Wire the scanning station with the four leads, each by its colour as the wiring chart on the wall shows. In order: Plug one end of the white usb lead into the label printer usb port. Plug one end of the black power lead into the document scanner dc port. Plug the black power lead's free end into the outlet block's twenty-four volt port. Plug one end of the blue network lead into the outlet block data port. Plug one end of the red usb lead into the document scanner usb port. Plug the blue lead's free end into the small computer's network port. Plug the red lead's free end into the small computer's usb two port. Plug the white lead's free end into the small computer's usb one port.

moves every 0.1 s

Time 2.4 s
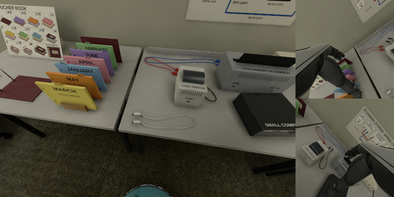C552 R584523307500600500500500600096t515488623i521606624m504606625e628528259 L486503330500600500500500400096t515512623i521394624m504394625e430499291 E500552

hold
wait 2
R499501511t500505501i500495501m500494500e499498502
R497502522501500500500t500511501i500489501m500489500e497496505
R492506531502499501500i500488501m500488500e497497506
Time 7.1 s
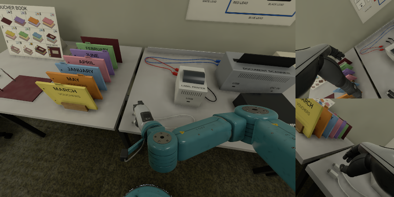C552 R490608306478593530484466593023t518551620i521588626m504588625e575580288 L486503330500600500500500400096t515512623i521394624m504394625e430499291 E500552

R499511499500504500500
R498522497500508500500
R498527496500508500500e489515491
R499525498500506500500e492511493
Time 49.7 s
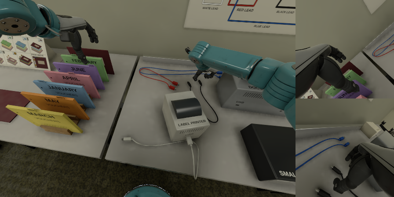C552 R575613372497599514598500521038t515509619i516581615m506543574e585551297 L449556346504597526483526405080t515501625i521406625m504406625e381533274 E500552

R501515500500504500500t501510490i501490496
R502518500500505500500t501510496i501490499
R501517500500504500500t502510499i501495500
R501515500t500503500i500496500
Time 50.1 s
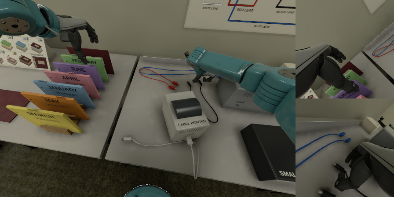C552 R575621372498599514599500514018t517523606i517569608m506543574e581555297 L449556346504597526483526405080t515501625i521406625m504406625e381533274 E500552

R500512501i500498500
R500509501
R501506500t500502500
R500503500t500500499
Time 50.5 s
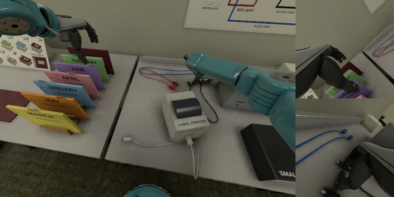C552 R575625372498599514599500514017t516523607i517567608m506543574e579557297 L449556346504597526483526405080t515501625i521406625m504406625e382533274 E500552

Rt501503499i501496499m500500499
Rt501506498i501493497m500500497
Rt501509498i502491497
Rt501507499m500500497
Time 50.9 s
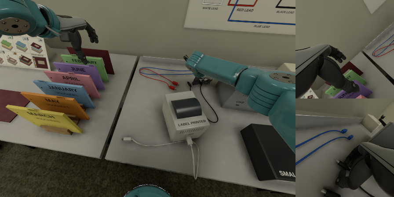C552 R575625372498599514599500514009t517529605i518561606m506543572e579557297 L449556346504597526483526405080t515501625i521406625m504406625e382533274 E500552

Ri500497500m500500497
Ri500498500m500500497
Rt500501500i500498501m500500497
Rt500502500i500497500m500500497
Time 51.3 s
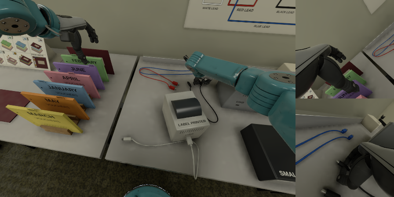C552 R575625372498599514599500514003t518533605i519558605m506543568e579557297 L449556346504597526483526405080t515501625i521406625m504406625e381533274 E500552

Rt500503500i500497500m500500497
Rt500504500i500496500m500500497
Rm500500497 Lt500501499i500501500m500501500
Rt500500501i500498500m500501498 Lt500486499i500506500m500506500
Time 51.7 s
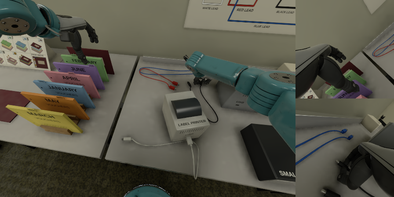C552 R575625372498599514599500514001t518534605i519557607m506543565e579557297 L449556346504597526483526405080t515501625i521406625m504406625e381533274 E500552

Rt500501500m500501500 Lt500473500
Lt498473500
Rt500502499i500497499 Lt499476499
Lt501478497
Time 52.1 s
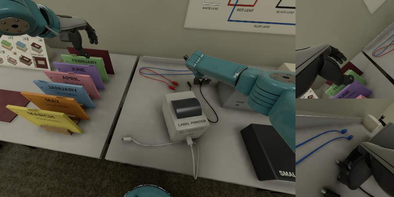C552 R575625372498599514599500514001t518534606i519557607m506544565e579557297 L449556346504597526483526405047t514474625i521412625m504411625e381533274 E500552

Lt503478496
Lt503481496
hold
hold
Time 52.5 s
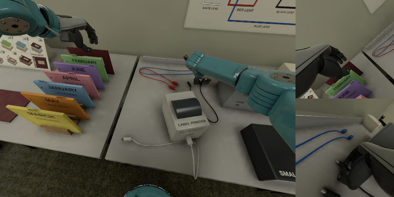C552 R575625372498599514599500514001t518534606i519557607m506544565e579557297 L449556346504597526483526405025t517451621i521412625m504411625e382533274 E500552

hold
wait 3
L501500500
hold
hold
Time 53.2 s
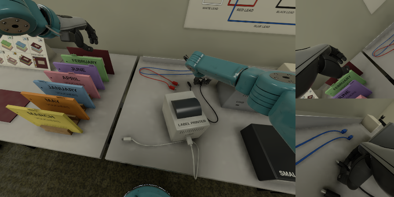C552 R575625372498599514599500514001t518534606i519557607m506544565e579557297 L450556346504597526483526405023t517449620i521412625m504411625e382533274 E500552

hold
Rt501505497i502493496m500500501
R500501500t501511494i502488493
R500498500t502515491i503485490m500500499
R500494500t501511494i500489493
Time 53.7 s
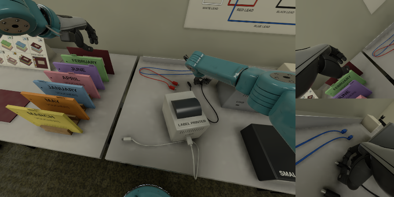C552 R575624372498599514599500514000t517535605i522555606m506544565e579557297 L450556346504597526483526405023t517449620i521412625m504411625e382533274 E500552

R500491500t502508497i498492496m500500497
R500488500t502506498i499493497m500501498
R501478499499501503500
R501467497499501506500t502507497i499492496
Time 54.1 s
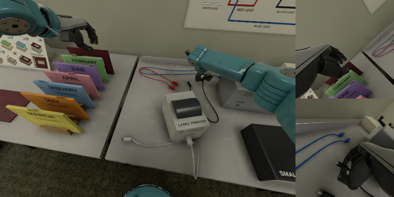C552 R575617372496599513599503513000t517535606i520556608m506545562e582554297 L450556346504597526483526405023t517449620i521412625m504411625e382533274 E500552

R501458492498502510500i500491495
R500454488497504513500t502508496
R500456483496504516500t502510495i502490493e528478491
R499460478496504518500t502512494i502489492
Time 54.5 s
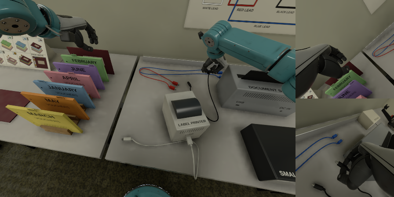C552 R575598366477597510597522508000t518535606i521555607m506545562e593546294 L450556346505597526483526405023t517449620i521412625m504411625e382533274 E500552

R499466472497505518500t502513493i502487491
R499473468497505518500t502515492i500486490
R498480465497504519500t502516491i501484489
R497484463498504519500
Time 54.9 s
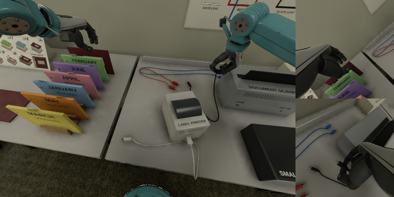C552 R573588354456589510590544502000t518535605i520555607m506545562e607543286 L450556346505597526483526405023t517449620i521412625m504411625e382533274 E500552

R498488461498505519500e534501468
R498491459498505519500
R496495456499504519500
R495499454499504518500
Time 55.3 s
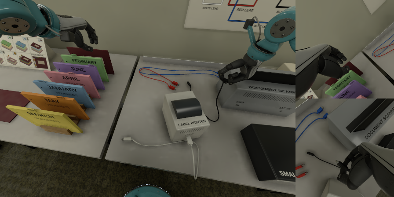C552 R571583334432573513573569496000t518535605i519555607m506545562e621544271 L450556346505597526483526405023t517449620i521412625m504411625e382533274 E500552

R495504455499504516500
R495508459500503514500
R496514467500502511500
R498516477500501509500
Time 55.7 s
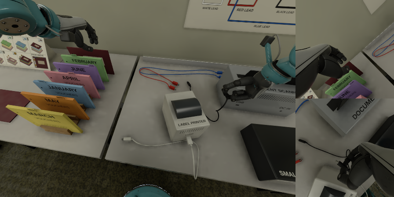C552 R569587319421559517559580493000t518535605i519555607m506545562e631545254 L450556346505597526483526405023t517449620i521412625m504411625e382533274 E500552

R499512488
Rt502514493i503486490
R500501499499500500500t502510496i502489493
Rt501506498i501492495
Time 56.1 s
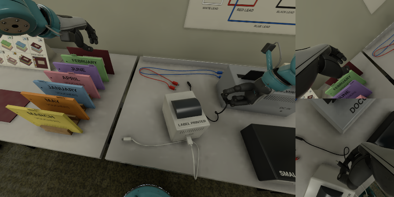C552 R568588317420557517557582493000t519535606i519555608m506545562e632544250 L450556346504597526483526405023t517449620i521412625m504411625e382533274 E500552

hold
hold
hold
hold
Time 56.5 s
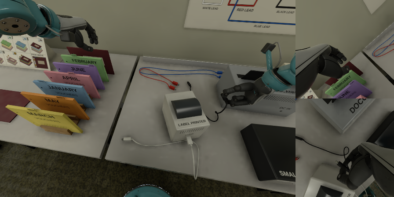C552 R568588317420557516557582493001t519535606i519555608m506545562e632544250 L450556346504597526483526405023t517449620i521412625m504411625e382533274 E500552

B500499500
B500493498
B500482494
L502500500 B500470490
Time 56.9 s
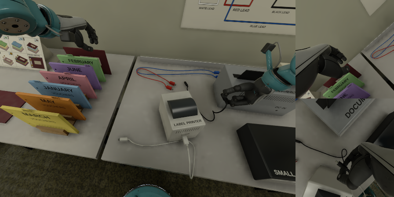C552 R569588317420557517557582493001t519535606i519555608m506545562e631544250 L450556346505597526483526405023t517449620i521412625m504411625e380533274 E500552

B500458487
B501449484
B501443482
B500439481
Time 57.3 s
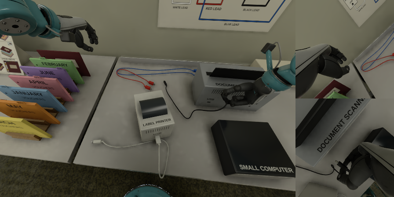C552 R568588317420557517557582493001t519535606i519555608m506545562e632544250 L450556346505597526483526405023t517449620i521412625m504411625e382533274 E500552

B499436480
B500437480
B500440481
R499500501 B500445483
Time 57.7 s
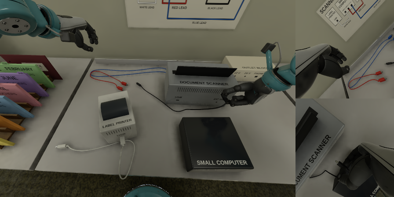C552 R568589317420557517557582492001t519535606i519555608m506545562e628544250 L450556346504597525483526405023t517449620i521412625m504411625e378533273 E500552

B500452485
B500461487
B500471490
B500483495
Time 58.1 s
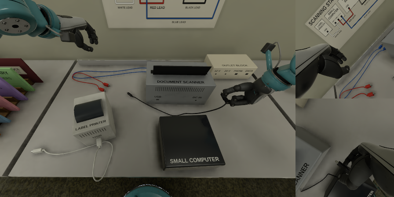C552 R568589317420557516557582493001t519535606i519555608m506545562e632544250 L449556346504597526483526405023t517449620i521412625m504411625e381533274 E500552

hold
hold
hold
hold
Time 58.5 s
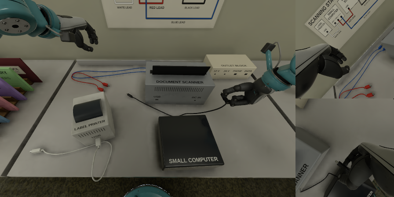C552 R568588317420557517557582493001t519535606i519555608m506545562e632544250 L450556346504597526483526405023t517449620i521412625m504411625e382533274 E500552

hold
hold
R497502501 L501501491500502500500
R495504501 L504501481499504500500
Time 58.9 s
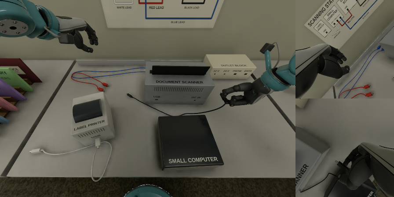C552 R568589317420557517557582493001t519535606i519555608m506545562e632545250 L450557344505597525481526405023t517449620i521412625m504411625e381533273 E500552

R494506500 L513503474498507500500
R493509499 L523506471498510500500
R491512499 L534509473497514501500
R490514499 L541511477496516501500
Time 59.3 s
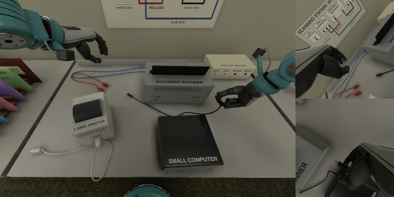C552 R565592317420557517557582493001t519535606i519555608m506545562e631546252 L459559334507597522469523408023t517449620i521412625m504411625e381534273 E500552

R489516499t500506498i502492494 L544512483496517502500e517499520
R488518500 L544512487496518502500
R487519500 L543511490497518502500
R487520499 L542511492497518501500
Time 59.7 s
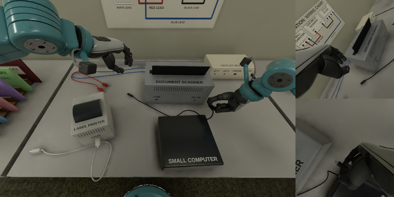C552 R559601317420557516557582492001t518534606i519555607m506545562e630550255 L480564327509599514443517420023t517449620i521412625m504411625e390534283 E500552

R488518500 L542510495497518502500
R489517500 L544511497497518502500
R491516501 L546512499497518502500e535501522
R493515501 L546512501497518503500
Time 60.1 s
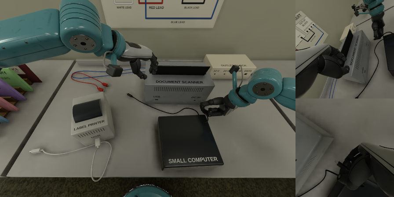C552 R555607317420557516557582493001t518534606i519555607m506545562e628553257 L497569325509599507425511435023t517449620i521412625m504411625e403536292 E500552

R494514502 L546511505498517503500
R495512502 L546512509499516502500
R497511503 L541514514499513501500
R498509503 L532515518499510501500
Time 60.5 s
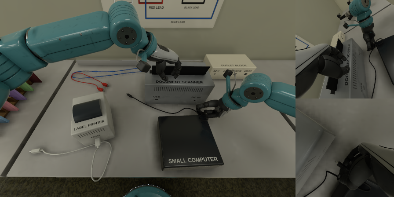C552 R553613318420557516557582492001t518534606i519555607m506545562e626556259 L517575330506600502411506455023t517449620i521412625m504411625e421538299 E500552

R499506503 L520517519500506501500
R500502501 L511518516500503500500
L504518510
L501515505501501500500
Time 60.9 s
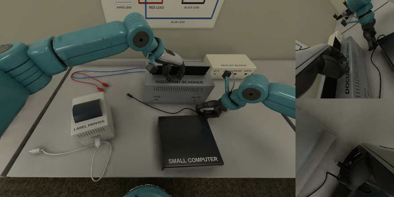C552 R553614318420557516557582492001t518534606i519555607m506545562e626557259 L521582335505600501409505460023t517449620i521412625m504411625e429542301 E500552

L500509502501500500500
hold
hold
hold
hold
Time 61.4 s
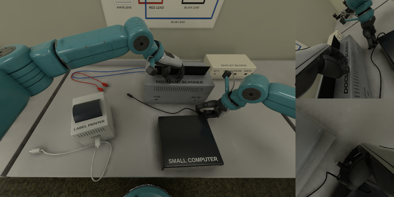C552 R553614318420557516557582493001t518534606i519555607m506545562e626557260 L522584336505600502409505460023t517449620i521412625m504411625e429544301 E500552

hold
R499500501 L499499500
hold
hold
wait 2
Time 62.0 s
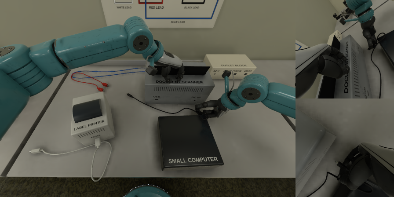C552 R553614319420557516557582492001t518534606i519555607m506545562e626557260 L521583336505600502409505460023t517449620i521412625m504411625e429543301 E500552

hold
hold
hold
hold
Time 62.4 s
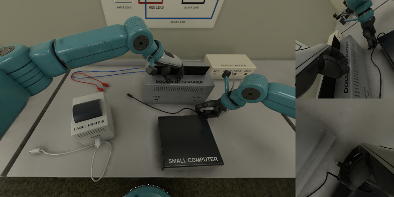C552 R553614319420557516557582493001t518534606i519555607m506545562e626557260 L521583336505600502409505460023t517449620i521412625m504411625e429543301 E500552

hold
hold
hold
R501502508505499500500 L500509500
R502504516509499499500 L500516500e499505499
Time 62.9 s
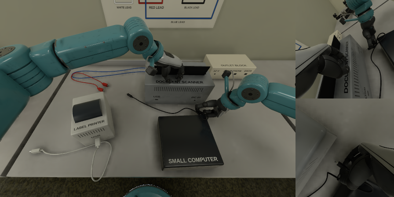C552 R553614319420557517557582493001t518534606i519555607m506545562e626557260 L521584336505600502409506460023t517449620i521412625m504411625e429544301 E500552

R502504518507499499500 L500513500
R502502515
R501501510501500500500 Lm500500501
hold
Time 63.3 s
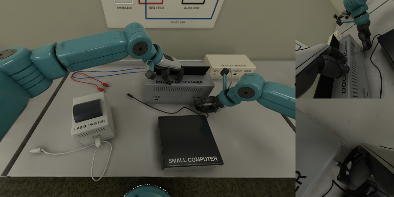C552 R553615326420556520558582501001t518534606i519555607m506545562e624559262 L522586336507600503409508460022t517449620i521412625m504412624e428545301 E500552

Li500499501
Lt501499499
hold
Lt501500500i500498500
